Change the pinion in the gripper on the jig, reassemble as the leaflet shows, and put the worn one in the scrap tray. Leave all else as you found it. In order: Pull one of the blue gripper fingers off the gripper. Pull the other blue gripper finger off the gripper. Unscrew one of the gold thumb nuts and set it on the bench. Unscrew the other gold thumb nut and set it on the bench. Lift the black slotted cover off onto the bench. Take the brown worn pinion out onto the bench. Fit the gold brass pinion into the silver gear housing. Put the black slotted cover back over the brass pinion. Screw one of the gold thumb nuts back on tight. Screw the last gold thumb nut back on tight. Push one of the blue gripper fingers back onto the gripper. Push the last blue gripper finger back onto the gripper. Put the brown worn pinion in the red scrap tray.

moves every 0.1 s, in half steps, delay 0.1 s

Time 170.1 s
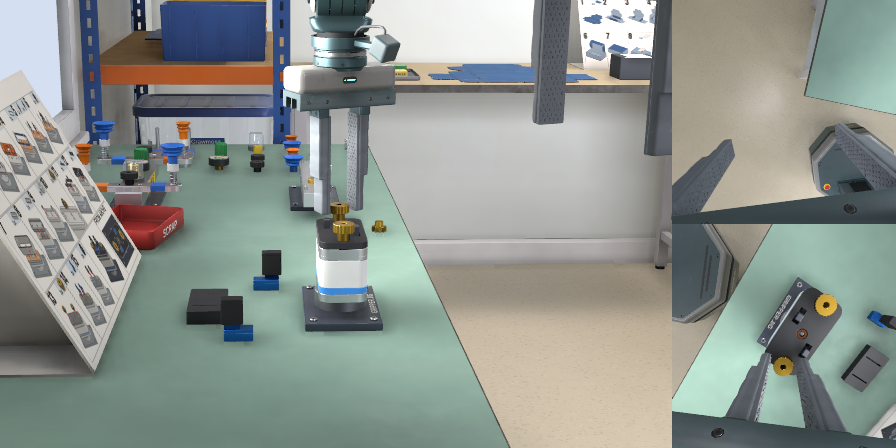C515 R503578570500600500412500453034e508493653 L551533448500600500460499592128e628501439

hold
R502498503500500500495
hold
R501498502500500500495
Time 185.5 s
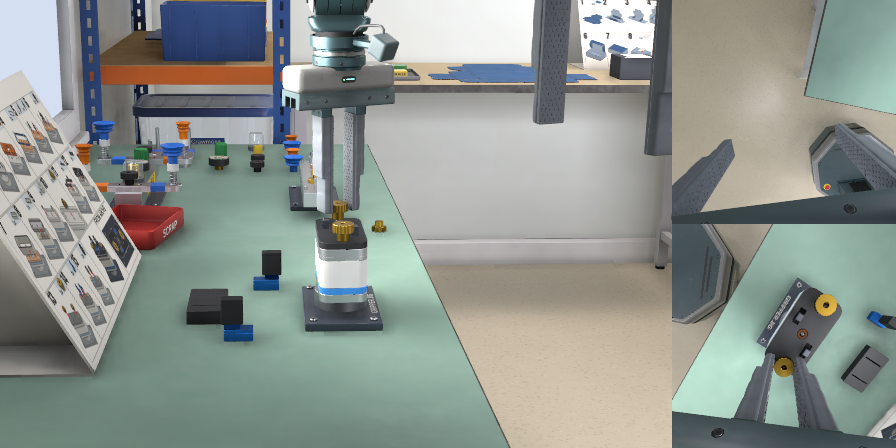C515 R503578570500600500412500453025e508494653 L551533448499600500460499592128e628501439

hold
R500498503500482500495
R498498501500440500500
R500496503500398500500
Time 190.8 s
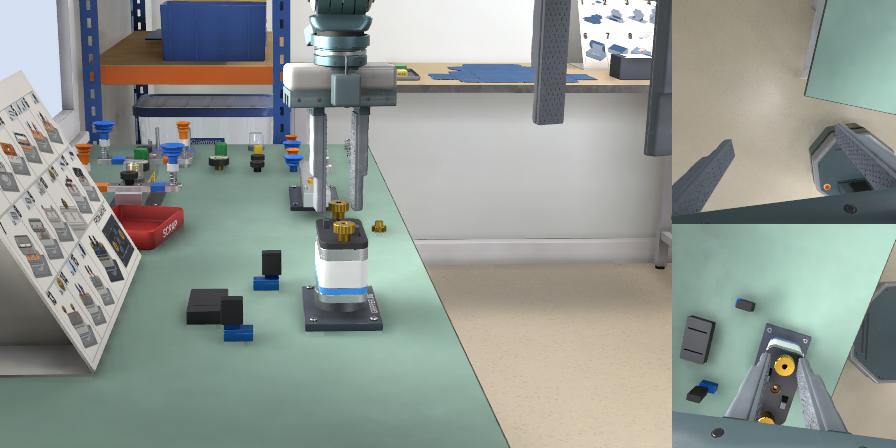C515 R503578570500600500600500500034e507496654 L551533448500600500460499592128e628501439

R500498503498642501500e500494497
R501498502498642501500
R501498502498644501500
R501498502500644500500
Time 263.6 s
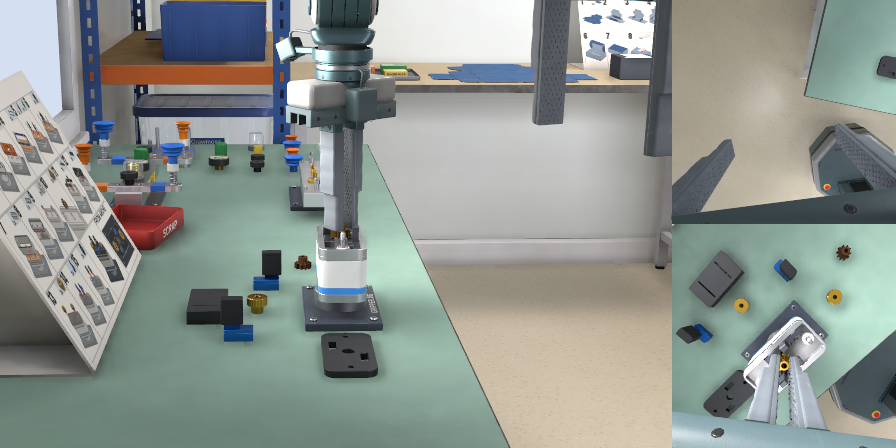C515 R504581559500600500577500563011e507503644 L551533448499600500460499592128e628501439

R501516502
R502518503
hold
hold
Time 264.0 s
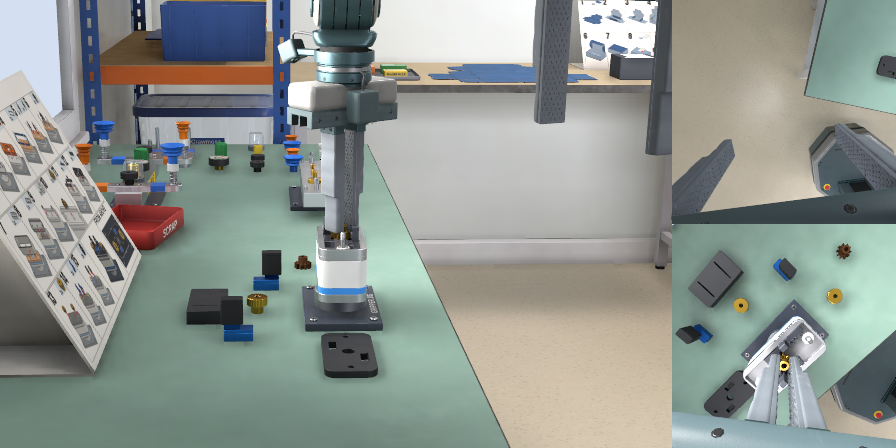C515 R504581559500600500578501563011e507504644 L551533448499600500460499592128e628501439

hold
hold
R501514504
R501510504e500498493
R501504504e499496496
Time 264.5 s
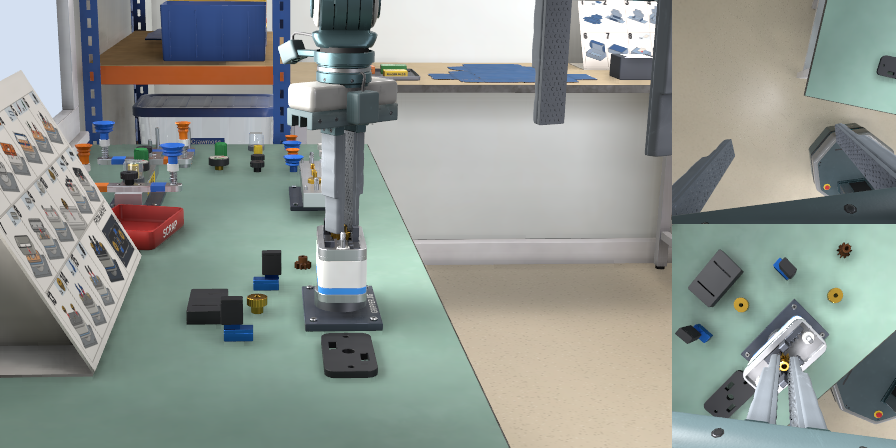C515 R504581559500600500578500563011e507503644 L551533448499600500460499592128e627501439

R499502506500494500500
R499500506500480500500
R499502506500490500500
R500502503501522502500
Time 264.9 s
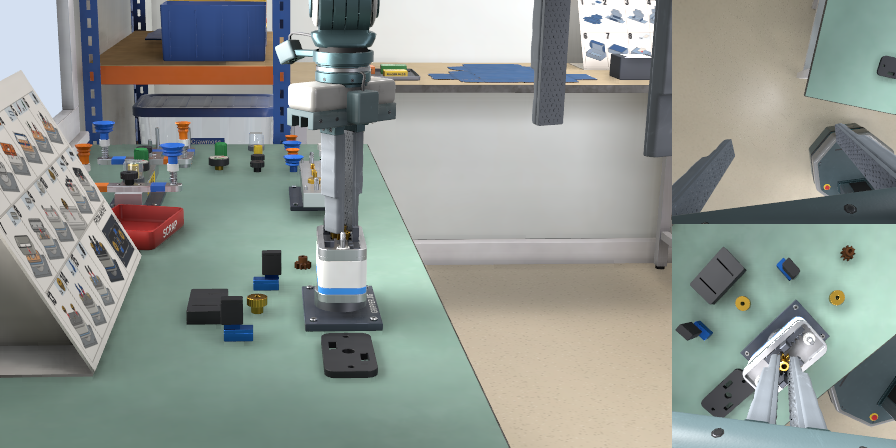C515 R504581559500600499574500568011e507503644 L551533448500600500460499592128e628501439

R500502503501532502500
R501502504501514502500
R501502504500492500500
hold
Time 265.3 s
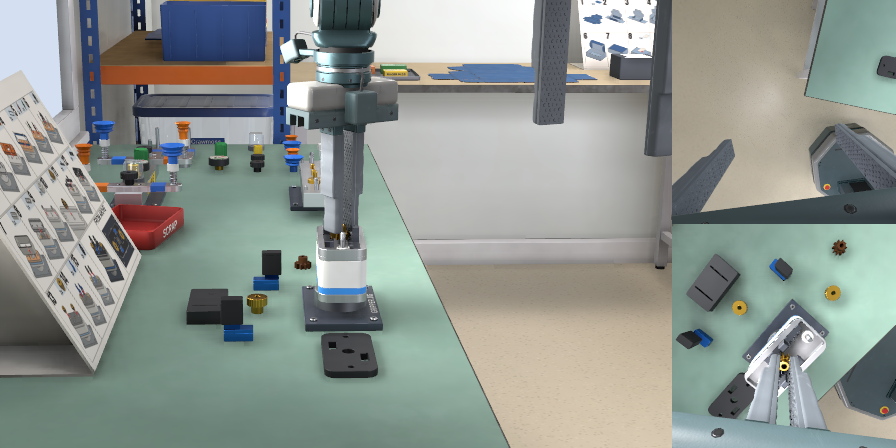C515 R504581559499600500580501559011e507503644 L551533448499600500460499592128e628501439

hold
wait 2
R501508504
R501514504
R501516504
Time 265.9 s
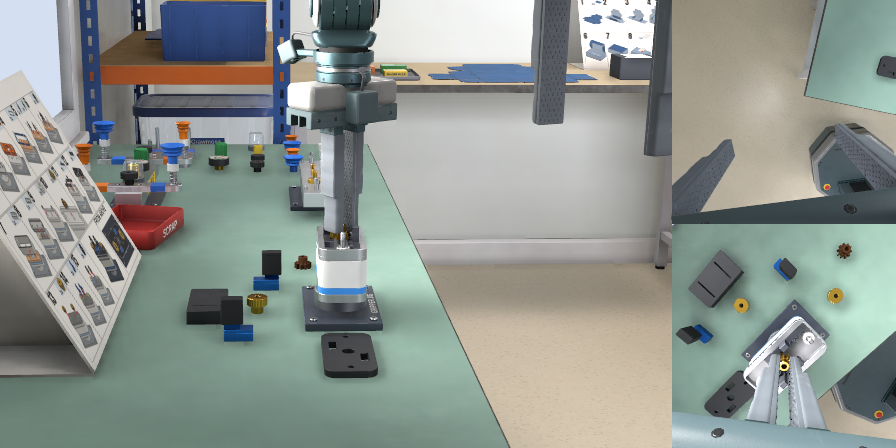C515 R504581559500600499578501563011e507503644 L551533448499600500460499592128e628501439

hold
R501516504502500499500
hold
hold
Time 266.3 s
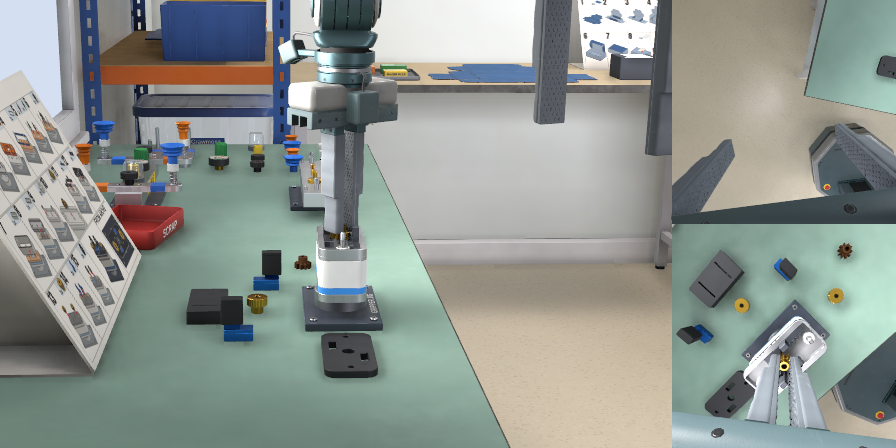C515 R504581559499600499578501563011e507503644 L551533448499600500460499592128e628501439

R501508504
R501504504502498499500
R499502506502492499500
R499502506502486499500
R501502504500482500500
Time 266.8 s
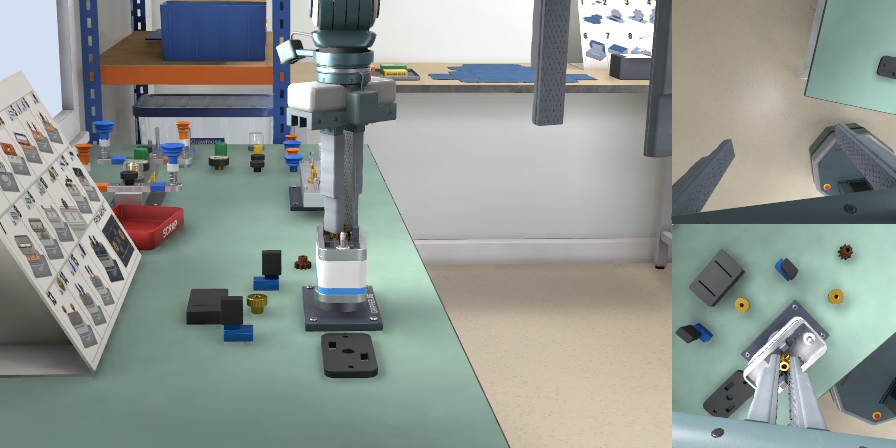C515 R503581559500600500575500566011e507503643 L551533448500600500460499592128e628501439

R501502504500480500500
R501502504500480500500
R501502504500480500500
R501502504500484500500
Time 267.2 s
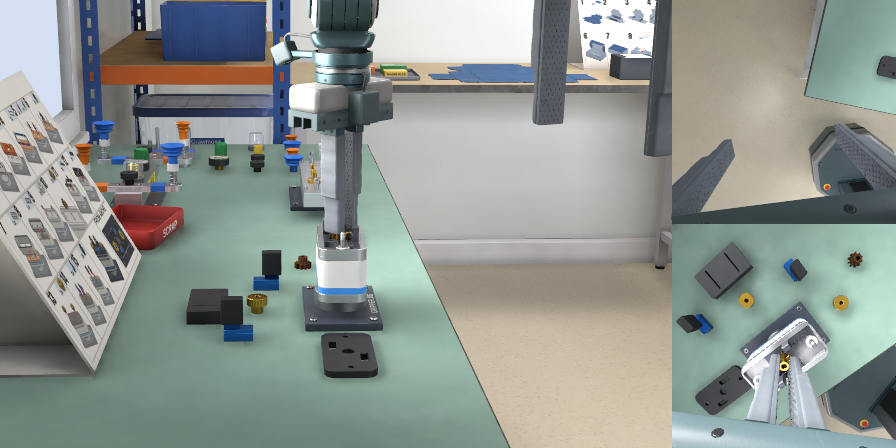C515 R504582559500600500567500574011e507503644 L551533448500600500460499592128e628501439

R501500504501486502500
hold
hold
hold
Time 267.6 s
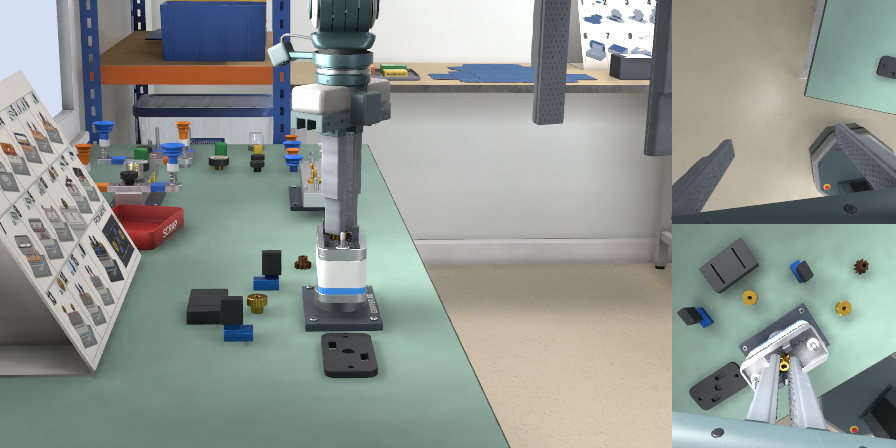C515 R504582559500600500563500578011e507503644 L551533448499600500460499592128e628501439

hold
R500502503
R500504503
R500508503500504500500
R500510503500510500500
R500508503500516500500
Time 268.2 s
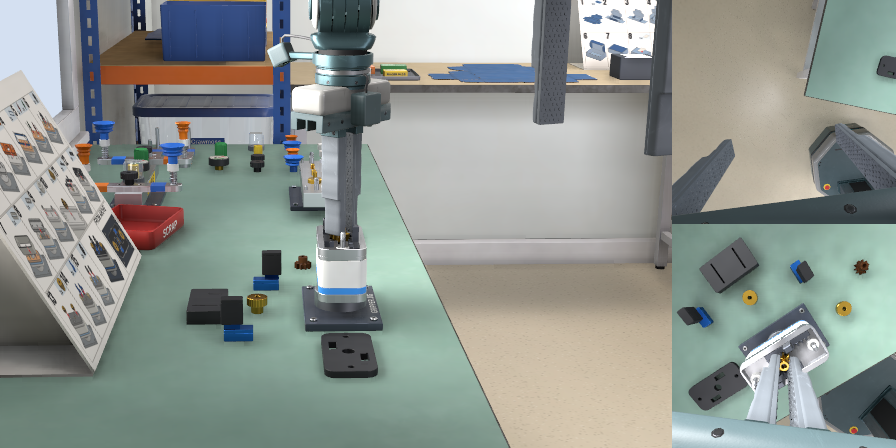C515 R504582559500600500564500577011e507504643 L551533448499600500460499592128e628501439

R501506504500520500500
R501504504498518501500
R501502504
hold
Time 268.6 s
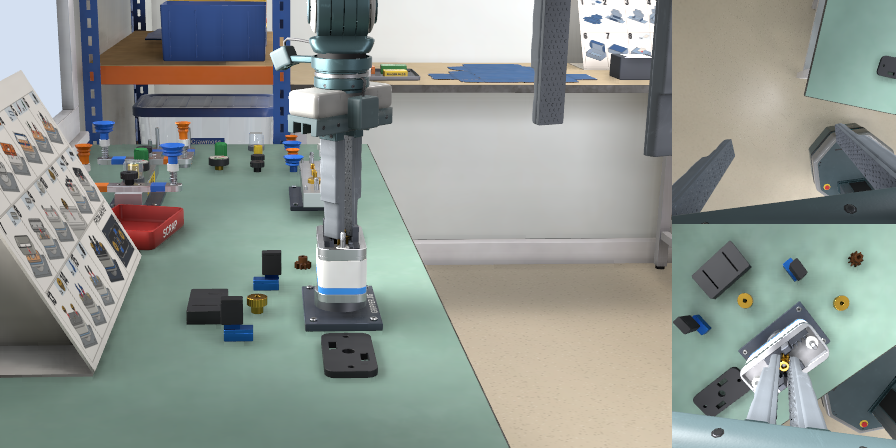C515 R504583559500600500570500571011e507504644 L551533448500600500460499592128e628501439

hold
hold
R500502503501500502514
R500502503501500502511
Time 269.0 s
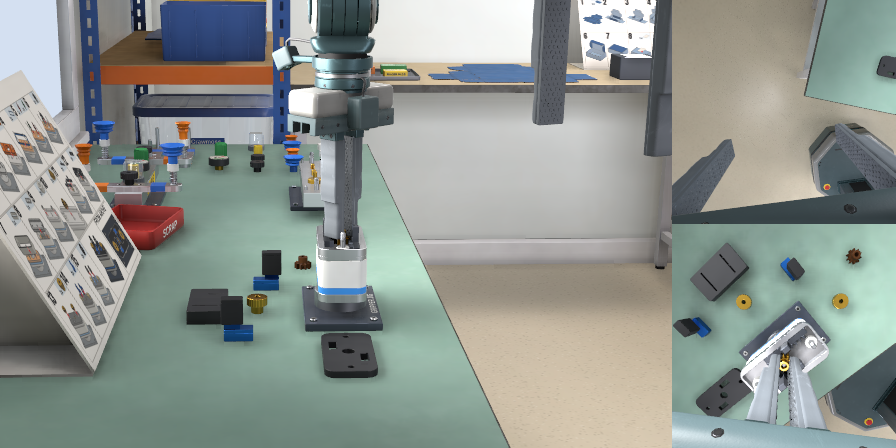C515 R503583559500600500572500570025e507504644 L551533448499600500460499592128e628501439

R501500502
hold
R501490502
R501472502
R502454499
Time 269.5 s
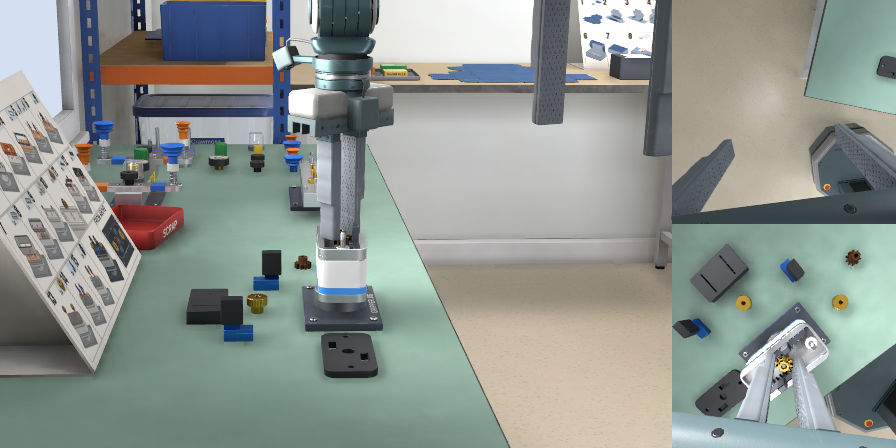C515 R503583559500600500572500570022e507504644 L551533448500600500460499592128e628501439

R501444494500502500500
R504448478500508500500
R503460453500520500500
R507480424500532500500
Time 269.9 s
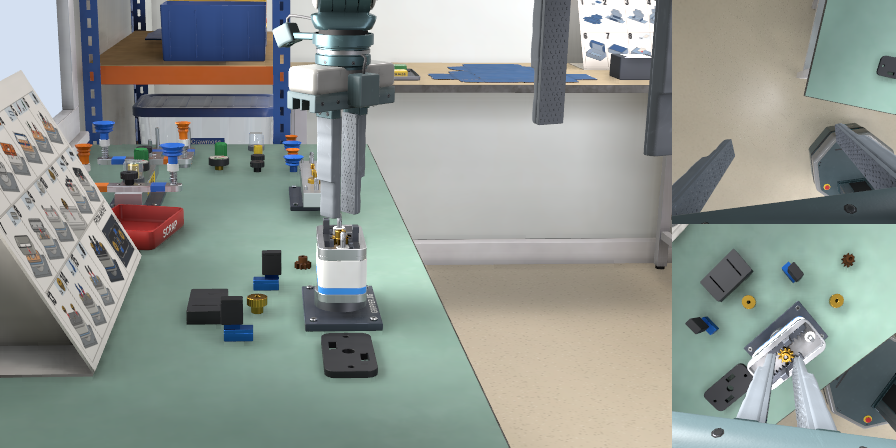C515 R503575558499600500573500569022e507500643 L551533448499600500460499592128e628501439

R507500397500544500500e518498391
R508524381500552500500
R507548377498558501500
R508572388498560501500
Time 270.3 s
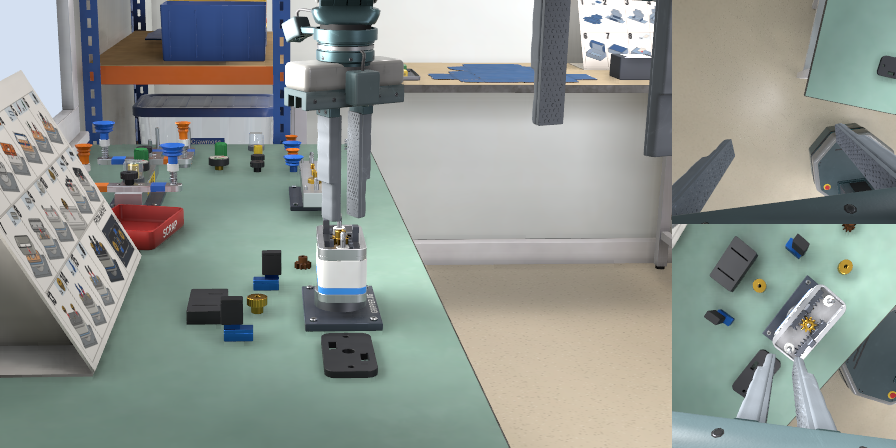C515 R504575542500600501586500551022e510499627 L551533448500600500460500592128e628501439

R508592408498558501500
R507600434498552501500
R505594455498544501500
R504580475497532502500
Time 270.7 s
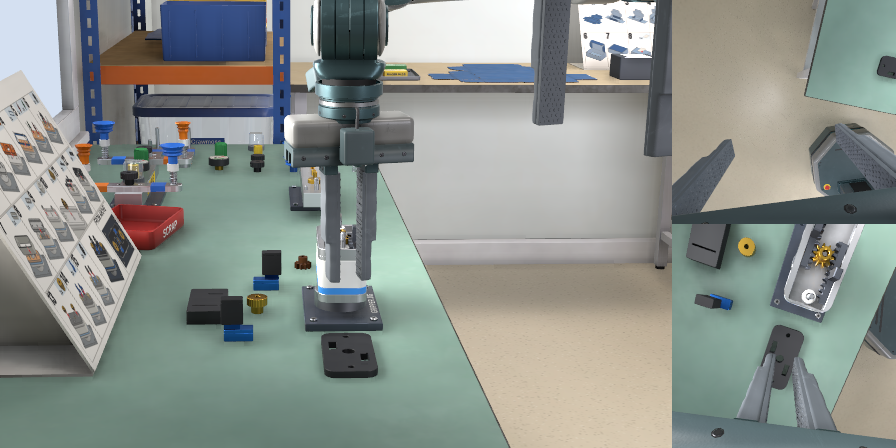C515 R505588525501600501598499519022e516508609 L551533448499600500460499592128e627501439

R502562489
R500542497
R500522500498502501500
hold
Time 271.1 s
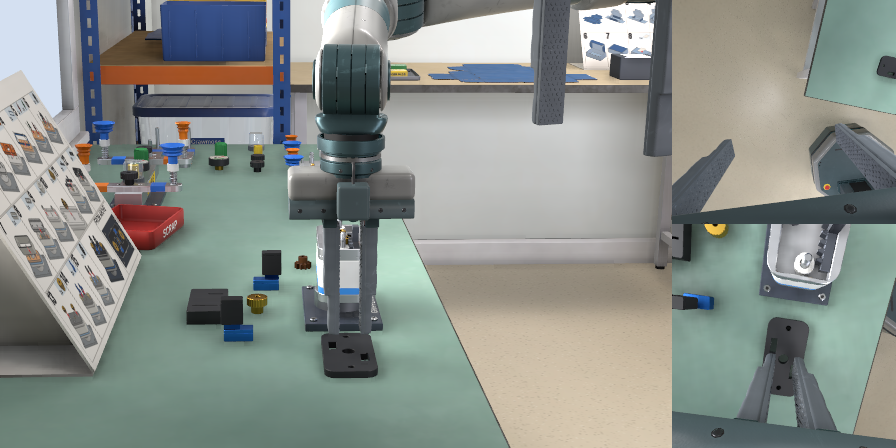C515 R506601522500600500600500505022e518516604 L551533448500600500460500592128e627501439

hold
hold
hold
R502498503500500500540
R502498503500500500540
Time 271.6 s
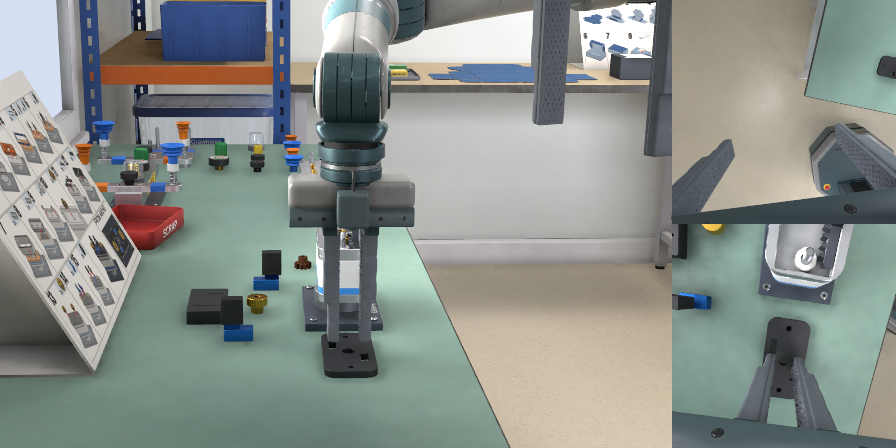C515 R506601521500600500600500505022e518516604 L551533448500600500460499592128e628501439

R502498503500500500540
R501498502500500500514
hold
hold
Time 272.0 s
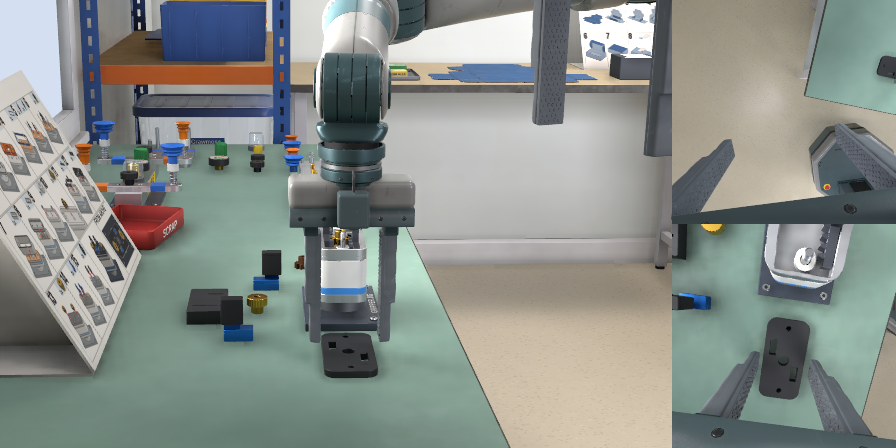C515 R506601521500600500600500505062e518516604 L551533448500600500460499592128e628501439

hold
hold
R502502503
R501514502
R501522502
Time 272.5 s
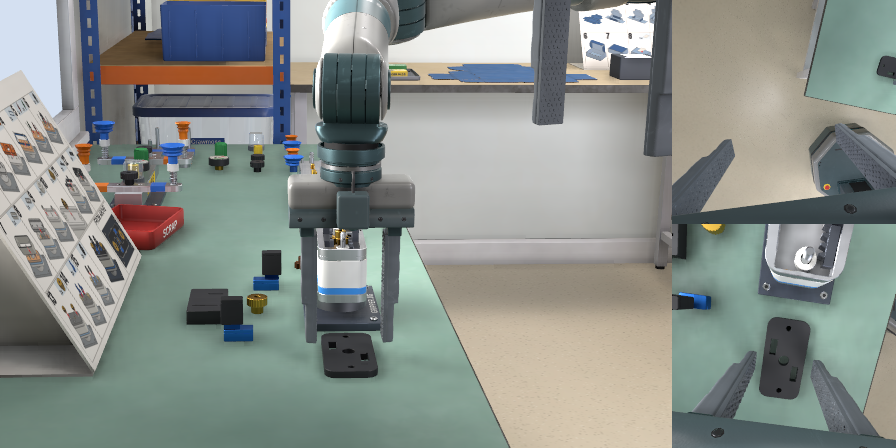C515 R506602521500600500600500505069e518516604 L551533448500600500460499592128e628501439

R501524502
R501518502
hold
hold
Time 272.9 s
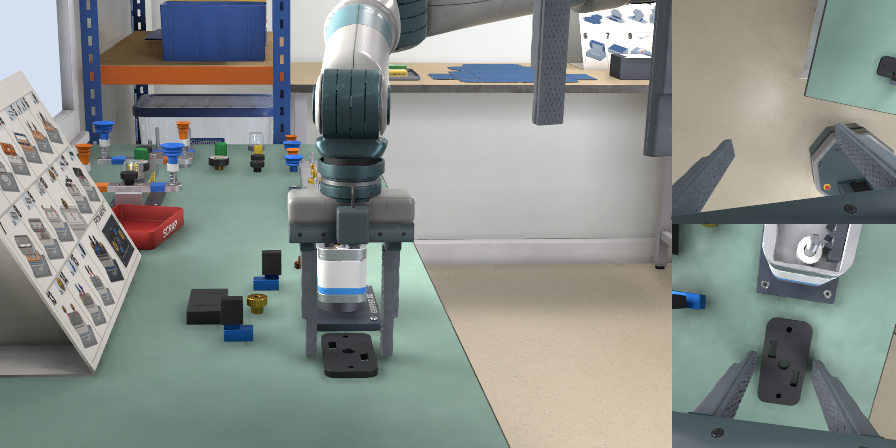C515 R506606521500600500600500505069e519519603 L551533448500600500460499592128e628501439

hold
hold
R501498502500500500494
hold
R501498502500500500494
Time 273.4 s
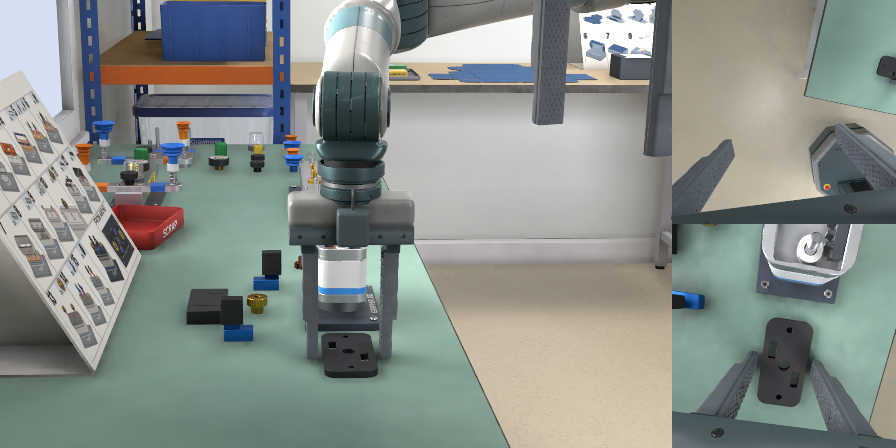C515 R506606521500600500600500505063e519519603 L551533448500600500460499592128e628501439

R501498504500500500494
R501498504500500500494
R501498504500500500494
hold
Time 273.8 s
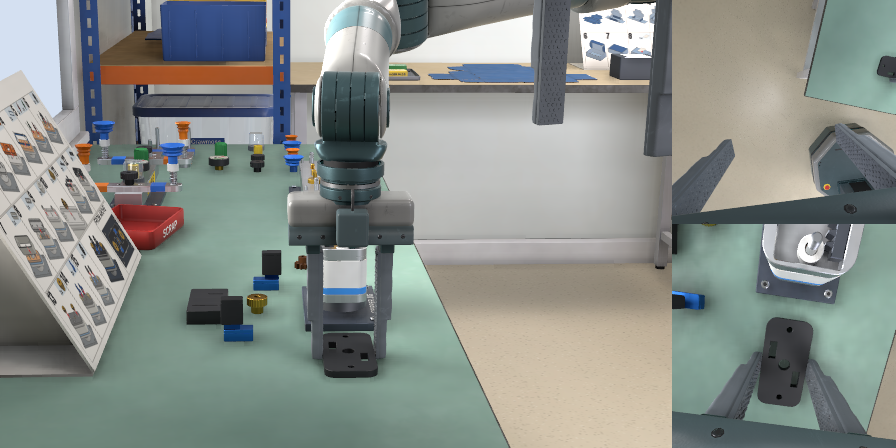C515 R506606521500600500600500505055e519519603 L551533448500600500460499592128e628501439

R501498502498500501494
R501488502
R501468502
R501438504
R501408509
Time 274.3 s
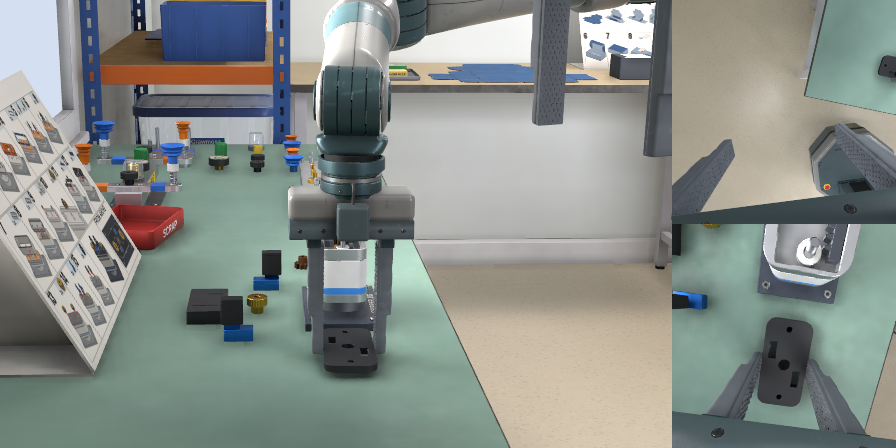C515 R505602521500600500600500505055e518516604 L551533448500600500460499592128e628501439

R500380517
R501362532502502499500
R500360552
R501368573
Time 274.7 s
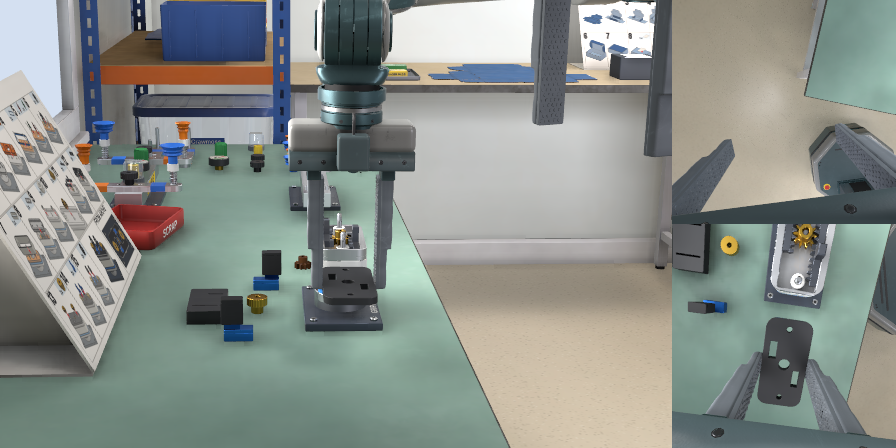C515 R505581525499600500600501505055e515504610 L551533448500600500460499592128e628501439

R497394596
R496426614
R494466625
R493504628502502499500
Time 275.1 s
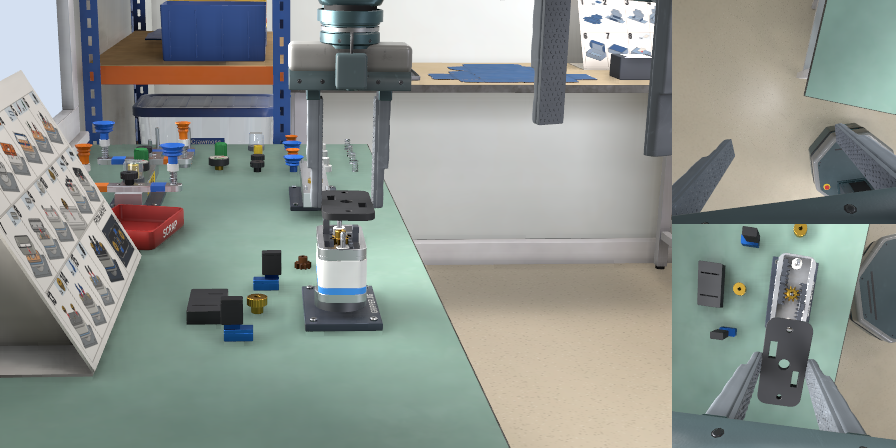C515 R504567542499600500600501504055e510495628 L551533448499600500460499592128e628501439

R494530612
R497544586
R500544554
R501538529
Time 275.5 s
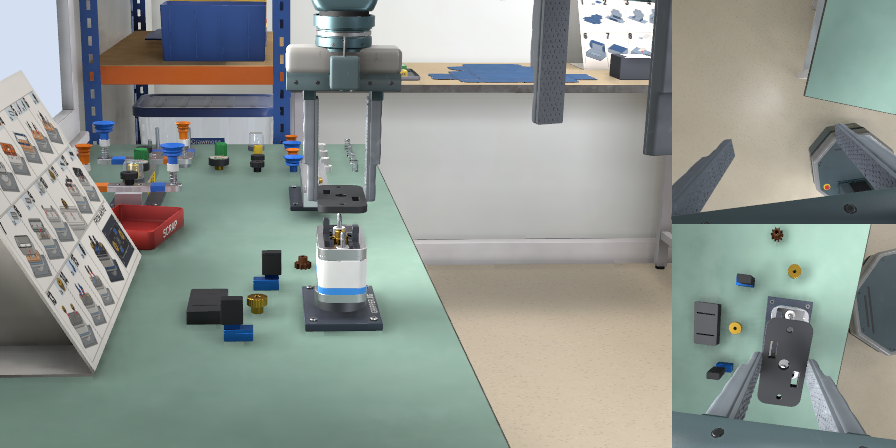C515 R504572557500600500600500504055e508497641 L551533448500600500460499592128e628501439

R502528513
hold
hold
hold
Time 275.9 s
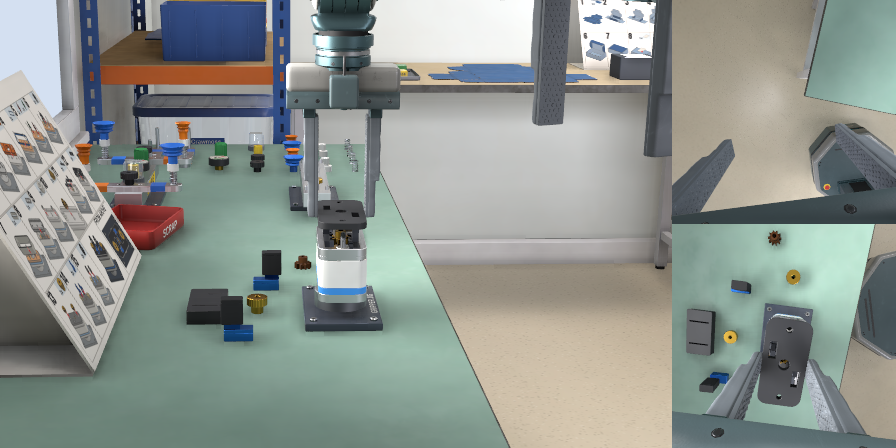C515 R504577559500600501600500504055e507500643 L551533448500600500460499592128e628501439

hold
R501500502
R501502502
R501504502
R501506502
R501508502
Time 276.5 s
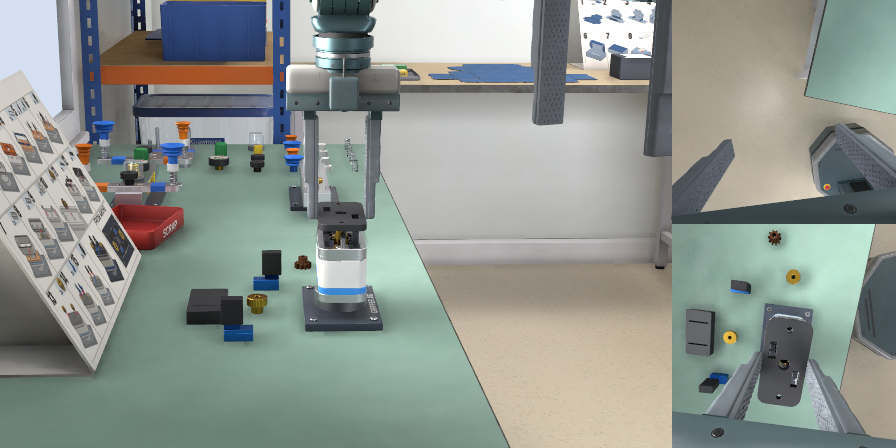C515 R504578559500600501600500504055e507501643 L551533448500600500460499592128e628501439

R501508502e500500497
hold
hold
hold
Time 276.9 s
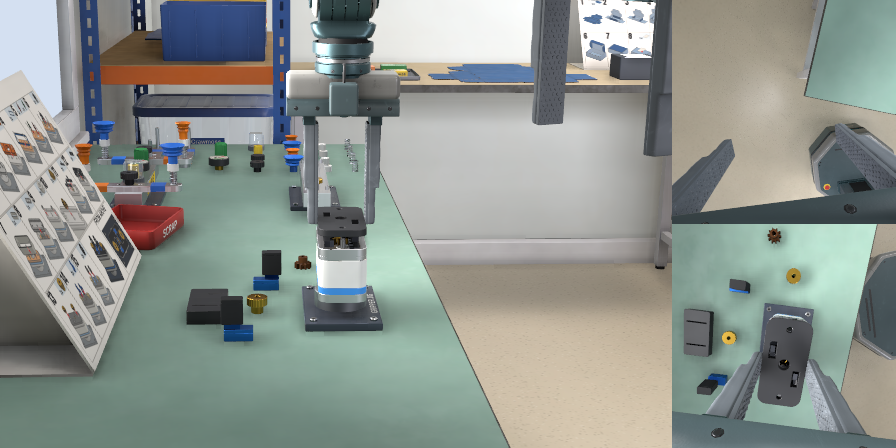C515 R504579559500600500600500504055e507501643 L551533448499600500460499592128e628501439

hold
R501504504
R501508504
R501512504
R500514503
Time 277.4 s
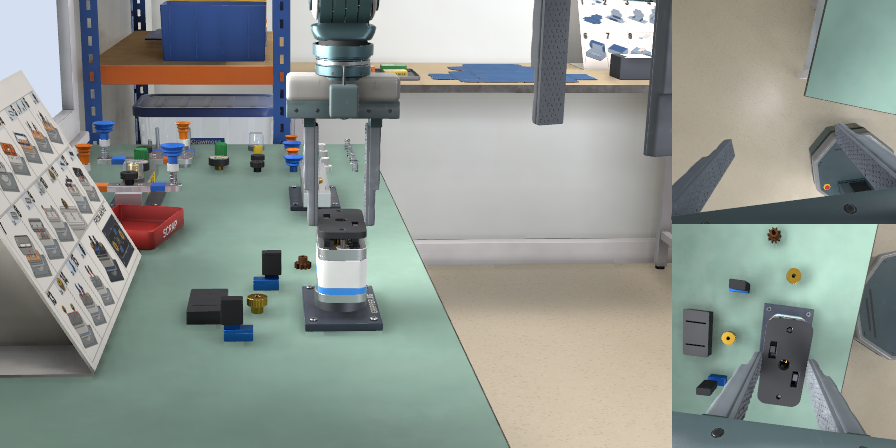C515 R504580559500600500600500504055e507501643 L551533448500600500460499592128e628501439

R500514503
R500514503500502500500
hold
R500504503
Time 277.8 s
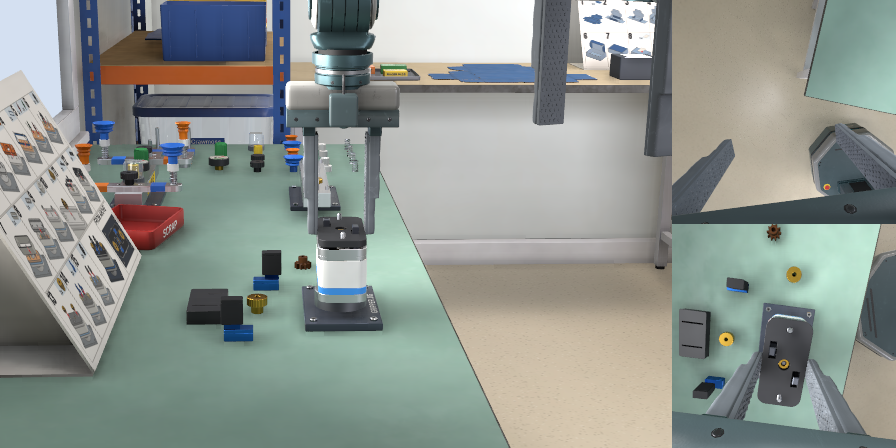C515 R504582559500600500600500504055e507503643 L551533448499600500460499592128e628501439

hold
hold
R500502503498500501514
R500502503498500501513
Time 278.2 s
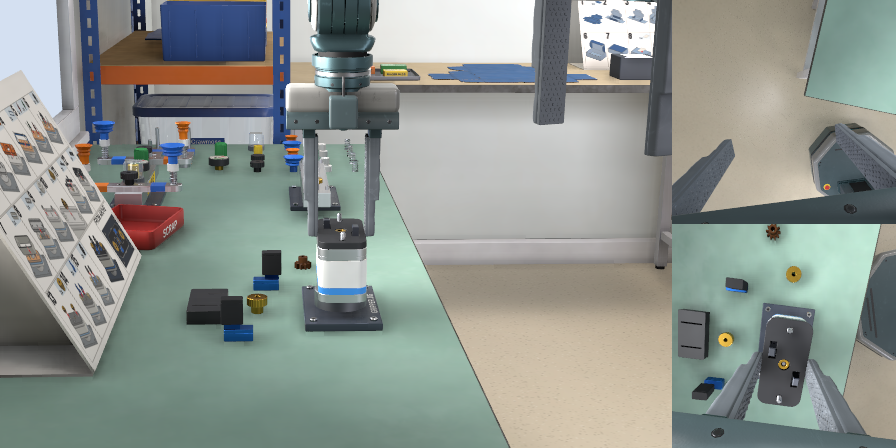C515 R504583559500600500600500503056e507503643 L551533448499600500460499592128e628501439

hold
hold
R504484502
R502464503
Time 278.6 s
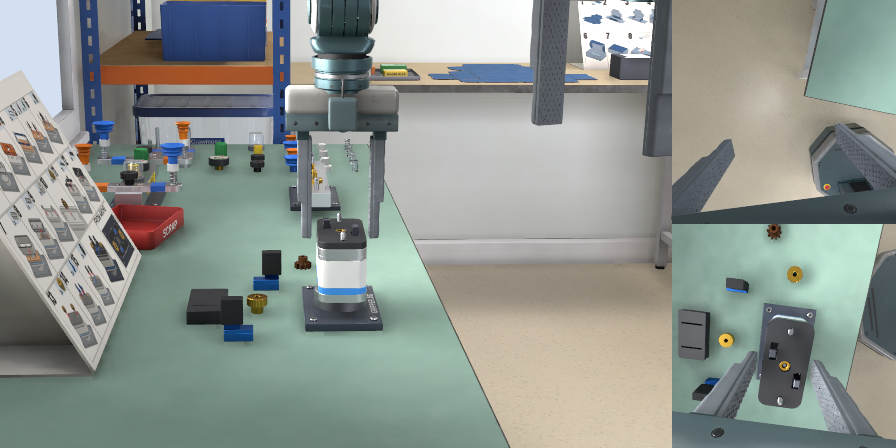C515 R503583559500600500600500503068e507503644 L551533448500600500460499592128e628501439

R495444503500492500500
R481432504500476500500
R460436502500456500500
R436450499500434500500
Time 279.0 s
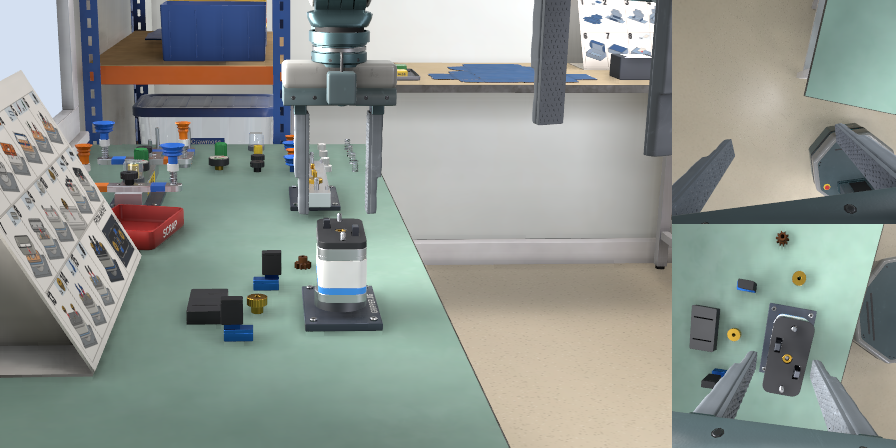C515 R501573559500600500599500515068e507498644 L551533448499600500460499592128e628501439

R420480498500420500500
R413516499500410500500
R420554498501400502500
R433586499501388502500
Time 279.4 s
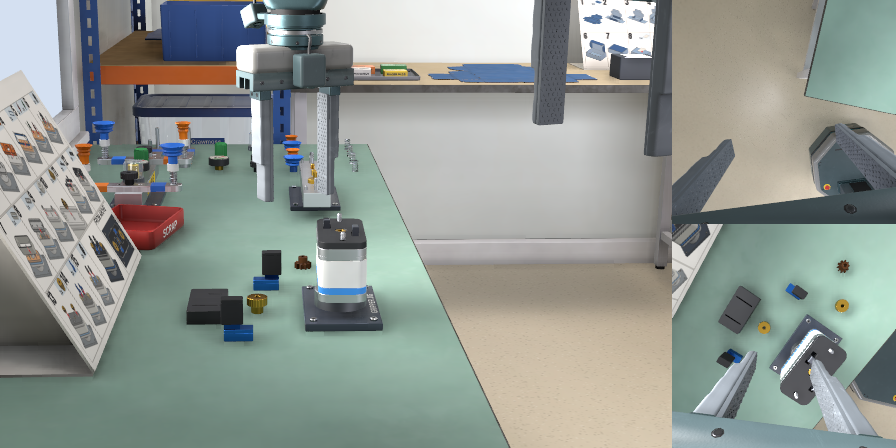C515 R488572558501600500584500554068e508498642 L551533448499600500460500592128e628501439

R448604500500386503500
R464610501500394503500
R480600502498416501500
R490582503498446501500
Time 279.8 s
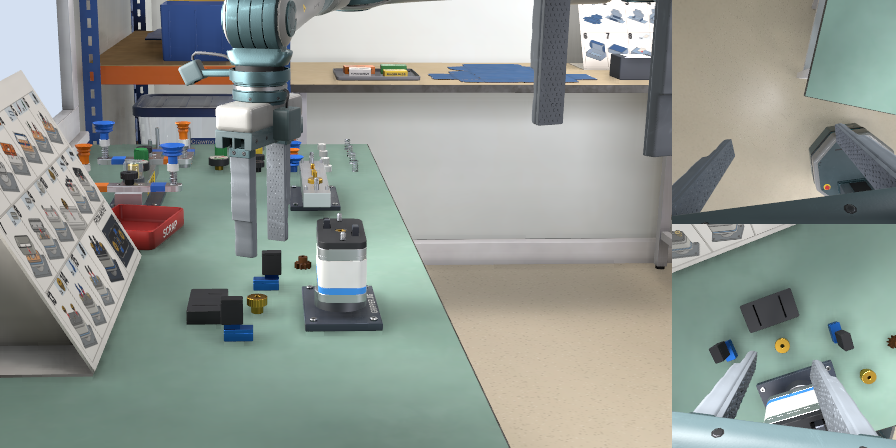C515 R479591558501600500530500595068e508511637 L551533448500600500460500592128e628501439

R497558502
R500532503500490503500
R501514502
hold
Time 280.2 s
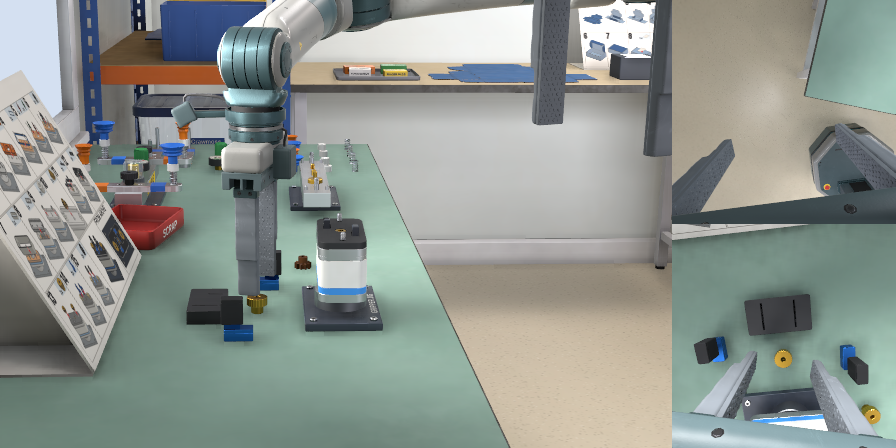C515 R479599558500600500519500598068e509515637 L551533448499600500460499592128e628501439

R501500502500500500500
hold
hold
R501510502500500500470
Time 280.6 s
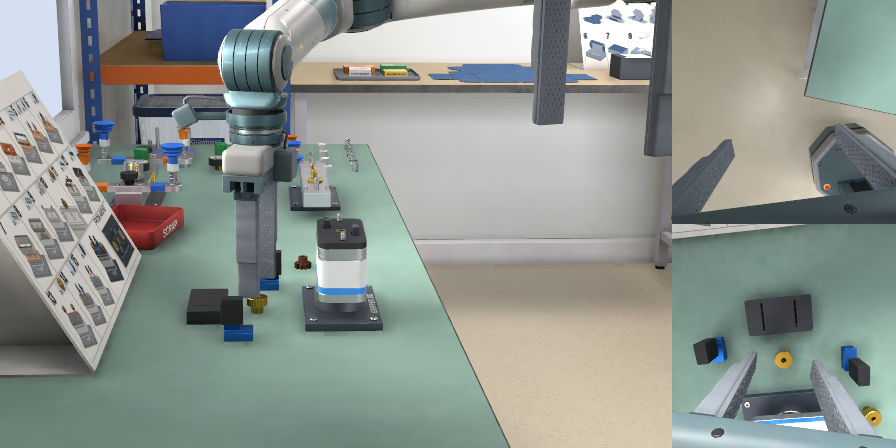C515 R479599558500600500519500598068e509515636 L551533448500600500460499592128e628501439

R500520503
R500526503
R500522503
R501514502
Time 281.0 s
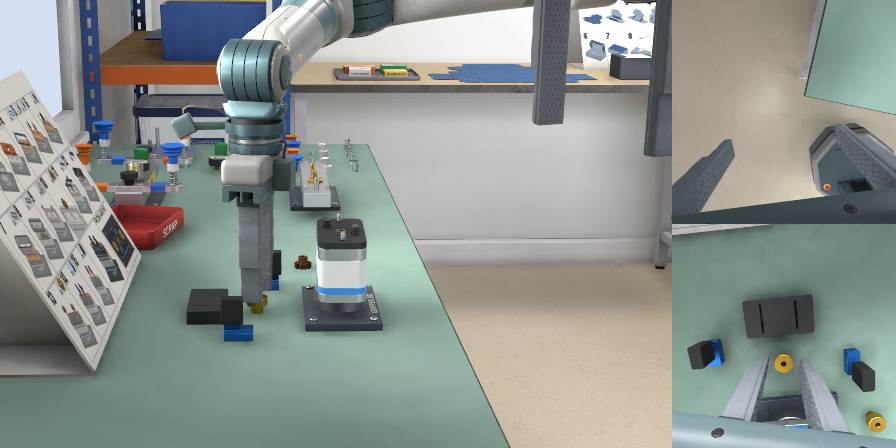C515 R478603558500600500519500598038e509517636 L551533448500600500460499592128e628501439

hold
hold
hold
R502498503500500500495
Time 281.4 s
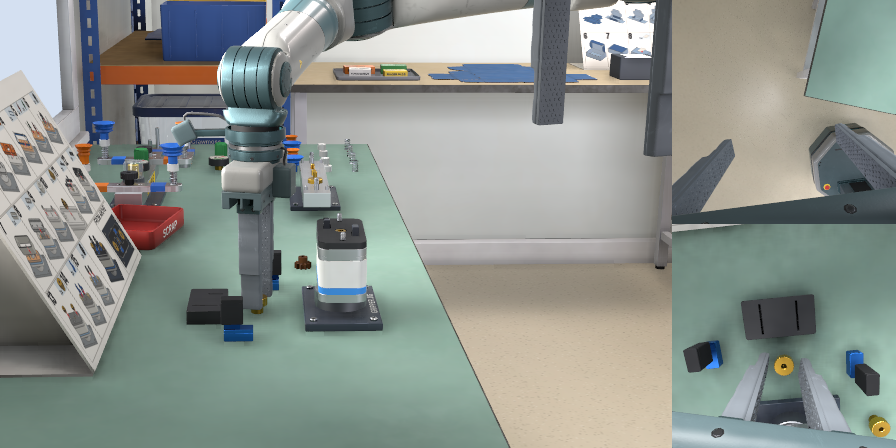C515 R478604558500600500519500598038e509518635 L551533448500600500460499592128e628501439

hold
R502498503500500500495
hold
R501498502500500500495
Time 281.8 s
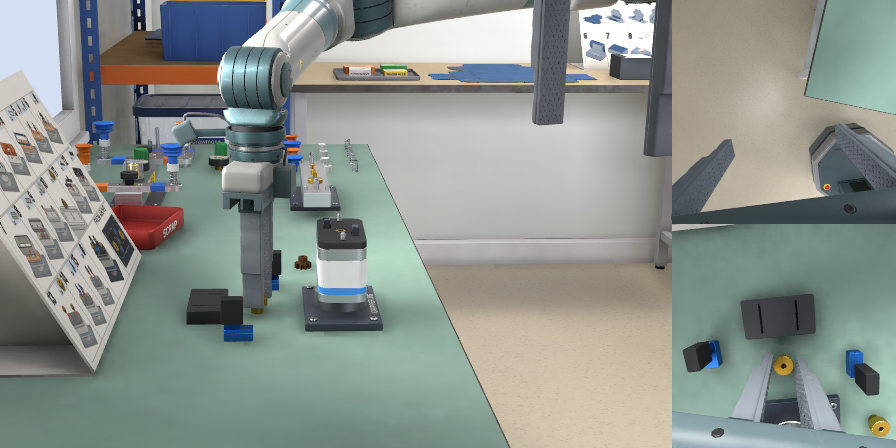C515 R478604558500600500519500598028e509518635 L551533448500600500460499592128e628501439

hold
R501498502498500501495
hold
R500496503500500500495
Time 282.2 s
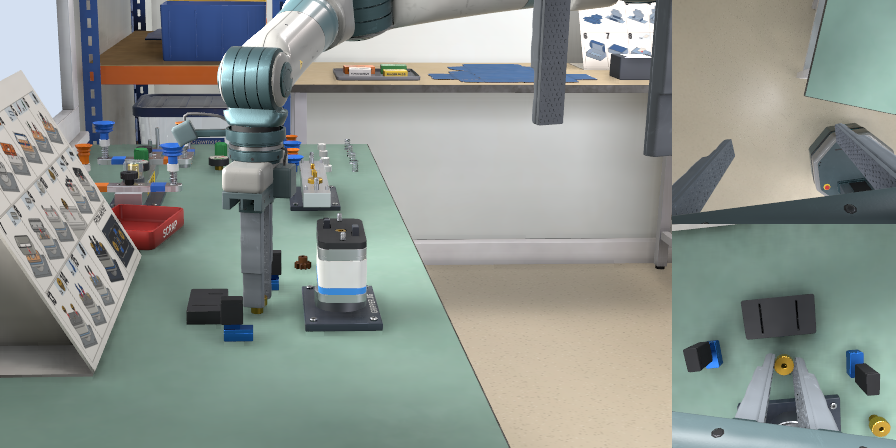C515 R478604558500600500519500598023e509518636 L551533448500600500460499592128e628501439

R502480503500496500500
R502458503500488500500e498474497
R506432501500466500500
R513410498500440500500
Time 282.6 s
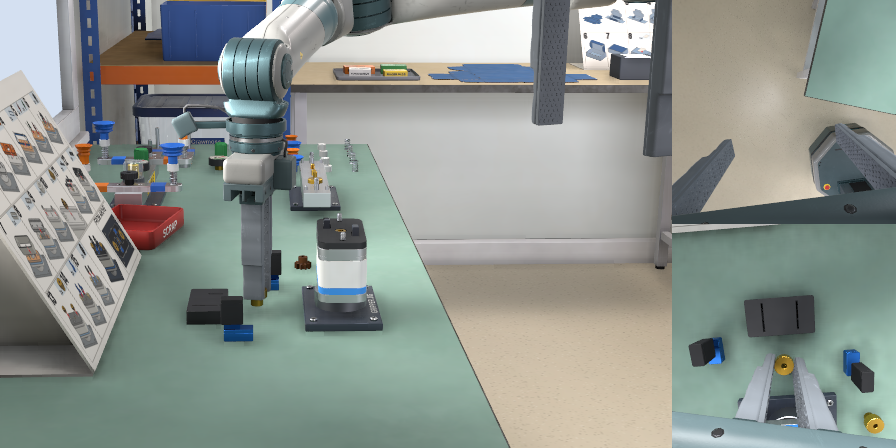C515 R478598558499600500512500599023e509514636 L551533448500600500460499592128e628501439

R529390492500410500500
R547378486500388500500
R570382477502376499500
R589396470502374499500
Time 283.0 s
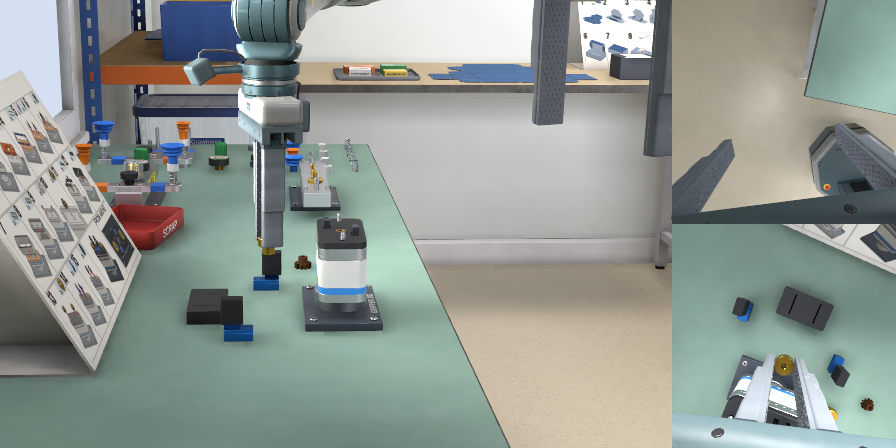C515 R485580555499600499455500589023e508503638 L551533448500600500460499592128e628501439

R596424466502384499500
R591454469502402499500
R574486476500428497500
R553508484499454498500
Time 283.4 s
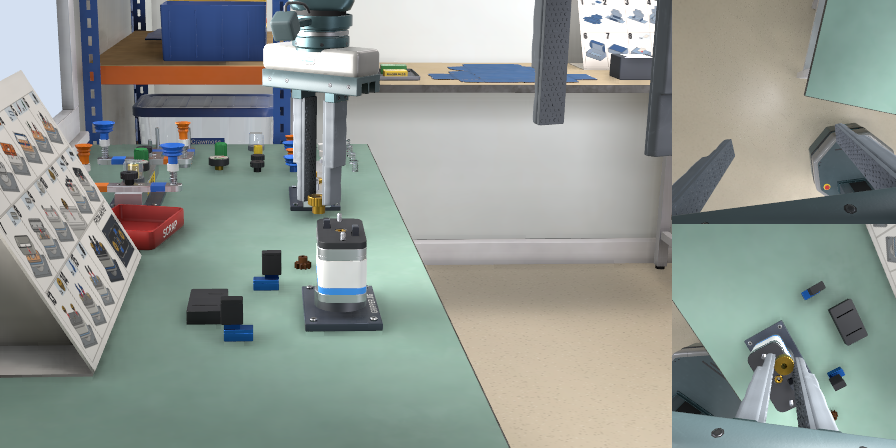C515 R500570549500600500412500548023e508498634 L551533448500600500460499592128e628501439

R530522493499476498500
R515524497
R507518500
hold
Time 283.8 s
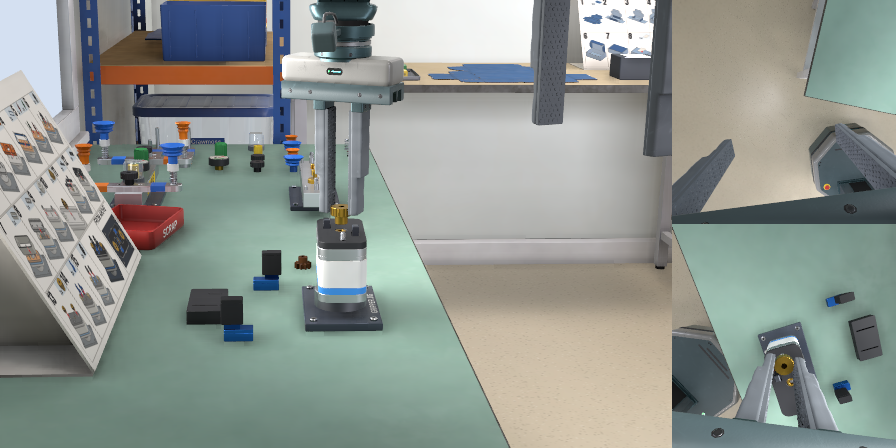C515 R503574548500600500408500538023e509500633 L551533448500600500460499592128e628501439

hold
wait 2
R502500503
R502502503
R502504503
